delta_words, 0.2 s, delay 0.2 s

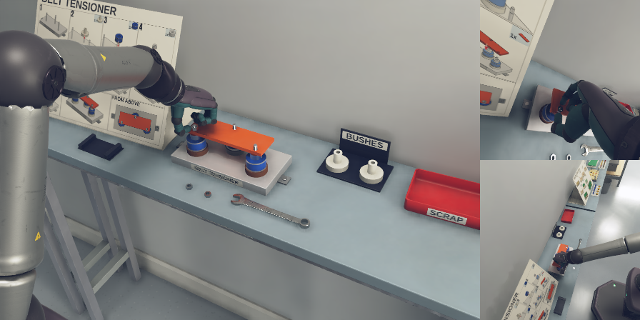R -135 683 925, -2 100 -1, 74 2 67, 9, tips 18 30 106, 18 64 107, 7 44 73, -10 41 65, -21 39 59. Base. Camera 1641, -4 64 77, 100 6 0

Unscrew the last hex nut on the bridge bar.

R up 2 away 1 cw 53 tipright 1 open 1t501500500i500500500m499500501r500499501l500500500 B500500500
